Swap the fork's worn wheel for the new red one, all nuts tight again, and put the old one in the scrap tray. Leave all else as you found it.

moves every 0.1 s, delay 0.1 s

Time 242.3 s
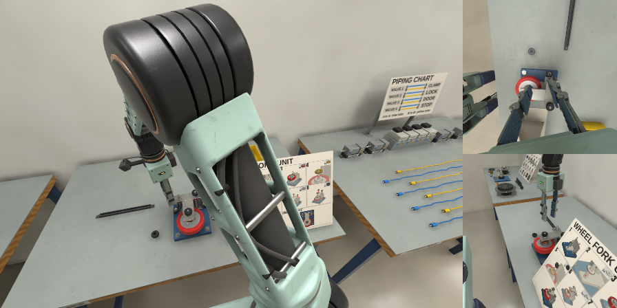C541 R445634349500600501440500580042e489515292

R476521483500447500500
R478526483500447500500
R481530486499447501500
R485532489499448501500
R489535491500448501500
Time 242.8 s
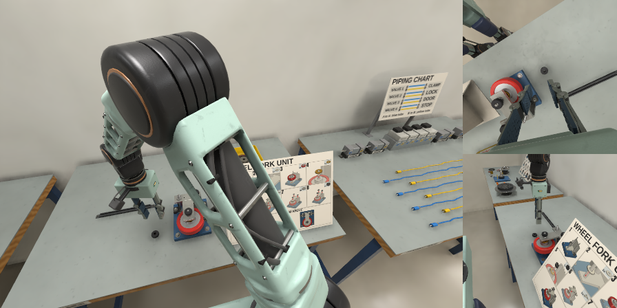C541 R432647339500600500400500490042e484520298

R491535493500447501500
R495532496500448500500
R498526498500452501500
R499519499500463501500
R499511500500477501500
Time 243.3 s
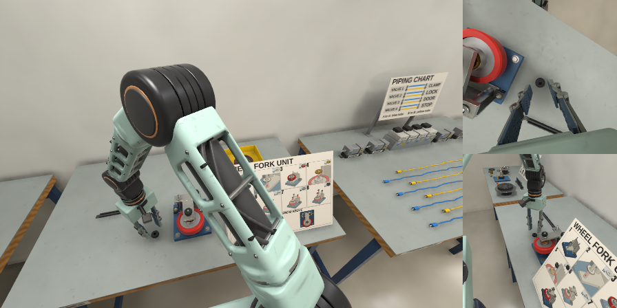C541 R427664336500600500453500412042e480529309

R499505500500489500500
R500503500500497500500
hold
hold
hold
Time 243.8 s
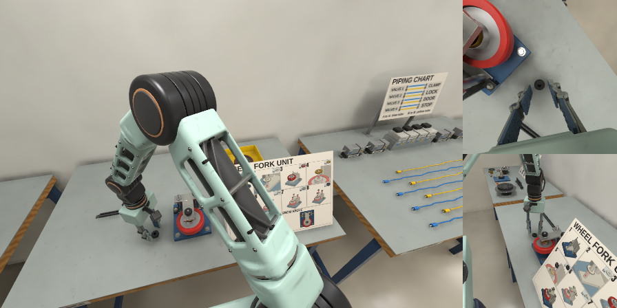C541 R427668336500600500473500404042e480532312

R500506500
R500512500
R500512500
R500508500
hold
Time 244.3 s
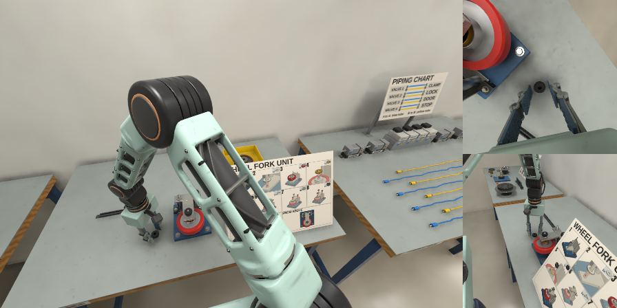C541 R427672336500600499472499404042e478534313

R500501501
R500500501500500500473
hold
hold
hold
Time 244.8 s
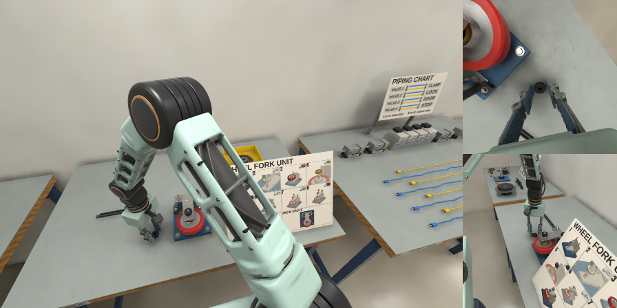C541 R427673336500600499472499404029e478534314

hold
hold
hold
hold
R500491500
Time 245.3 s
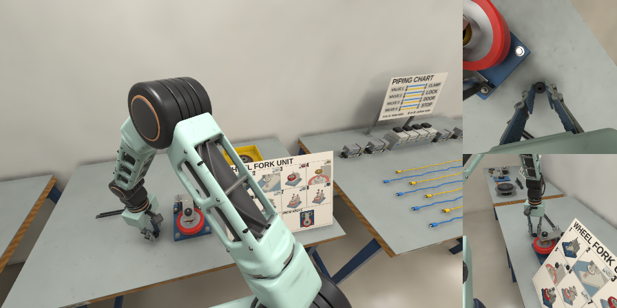C541 R427673336500600500472500404026e478534314

R500480500500497500500
R501471500500485500500
R502467502500472500500
R504465504500460500500
R506464506500451500500
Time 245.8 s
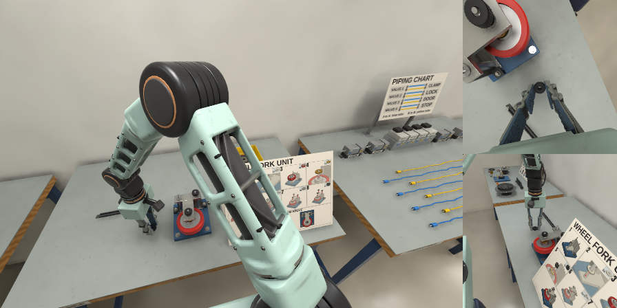C541 R428659337500600500502500400026e484528312

R509466510500447500500
R511469513500446499500
R514471516500445499500
R516474518500445500500
R519479522499445500500
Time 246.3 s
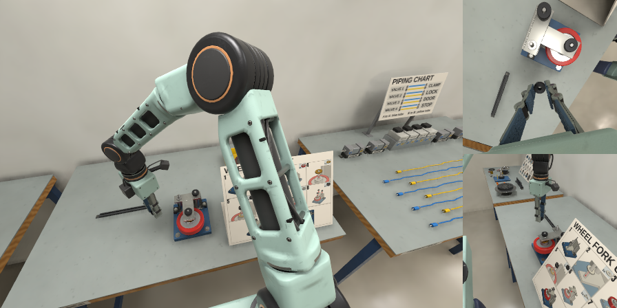C541 R434642343500600501585500448026e500523315

R522484525500446500500
R523491526500446500500
R524496525500447500500
R521502523500455499500
R516507519500466500500
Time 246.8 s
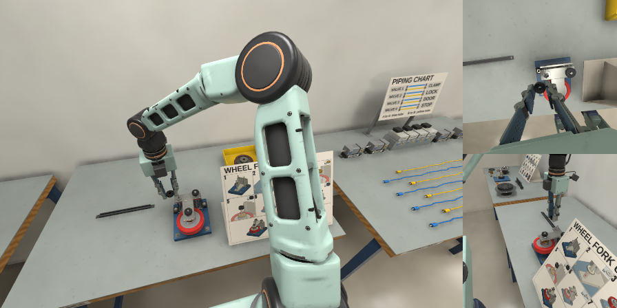C541 R446636356500600500590500544026e516525323

R509510511500480500500
R504510504
R500506500501498500500
R499503499
hold
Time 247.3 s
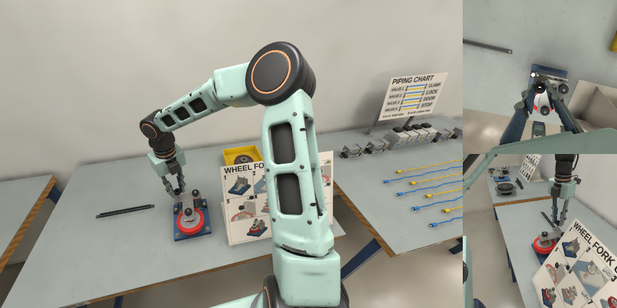C541 R449640360500600500576500565026e520529328

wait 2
R501501500
hold
R500502500
R500504499
R500505500
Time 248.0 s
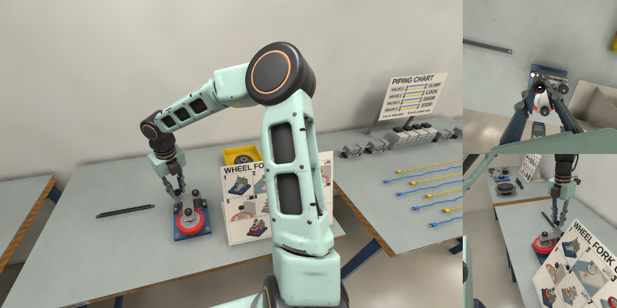C541 R449641360500600500576500565026e520529328

R500505500
R500505500
R500505500
R499505500
R499505500
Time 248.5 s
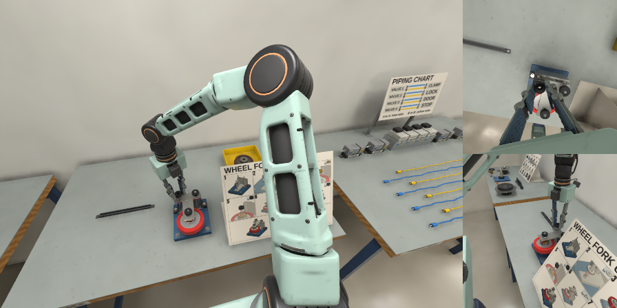C541 R450643360500600500576500565026e519530329

R500505500
R500505500
R500506500
R500500500
hold
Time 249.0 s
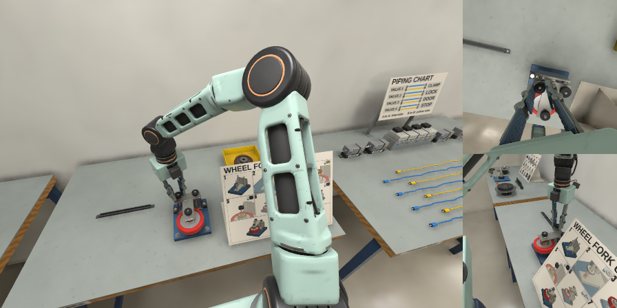C541 R449645361500600501576500565026e519531330

hold
hold
hold
hold
R499501500499503500500
R499502500499510500500
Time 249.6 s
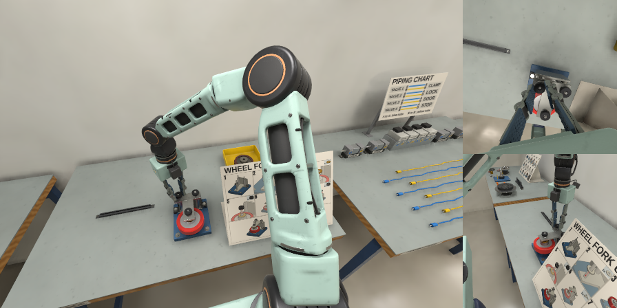C541 R449644360500600500576500565026e519530329

R500502500500529500500
R500502500500547500500
R500502500500556500500
R500502500500558500500
R500502500500559500500
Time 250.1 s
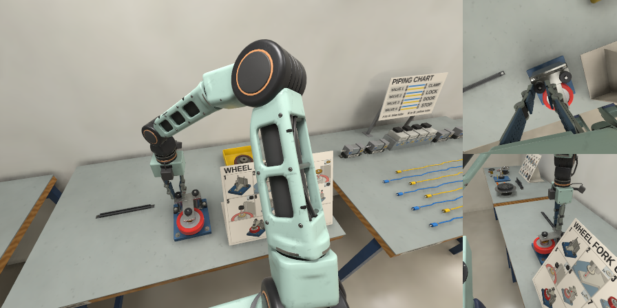C541 R449645360500600500600500498026e514527326

R500502500500558500500
R500502500500558500500
R501502500500558500500
R501502500500558500500
R501502500500558499500
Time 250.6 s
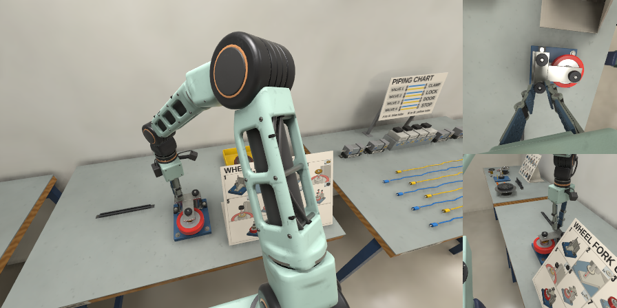C541 R449645360499600500544500410026e507523319

R501502500500558499500
R501502500500558500500
R501502499499557500500
R501502499499558499500
R501502499499558499500
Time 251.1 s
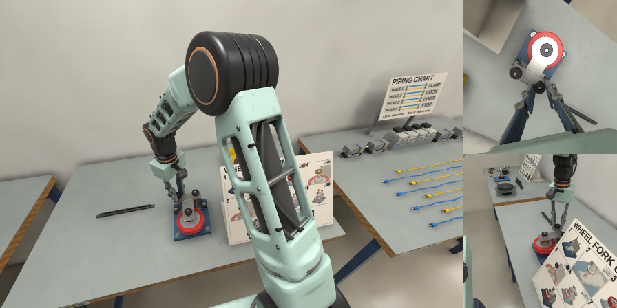C541 R449645361499600500442500419026e500521312

R500502499499558500500
R500502499500558500500
R500502499500557500500
R500502499500558500500
R500502499500558500500
